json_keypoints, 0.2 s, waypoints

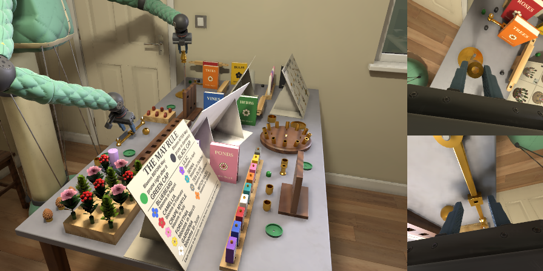R 520 -189 39, 9 46 -88, -98 19 0, 46. L 710 373 302, -4 47 -88, 100 8 0, 28. Base. Camera 1042 -1545 750, -9 88 -47, 99 11 0
{"right": {"points": [509.7, -244.9, 144.4, 552.5, -195.6, 38.5, 487.8, -183.1, 38.6]}, "left": {"points": [714.2, 316.6, 407.7, 733.6, 374.8, 301.9, 686.1, 370.8, 301.7]}, "base": [0.0, 0.0, 0.000]}

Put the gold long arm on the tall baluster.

{"right": {"points": [512.9, -228.1, 130.1, 556.1, -179.2, 24.1, 491.4, -166.3, 24.2]}, "left": {"points": [714.1, 316.6, 408.5, 729.2, 374.6, 302.7, 690.4, 371.3, 302.5]}, "base": [0.1, 0.0, 0.000]}
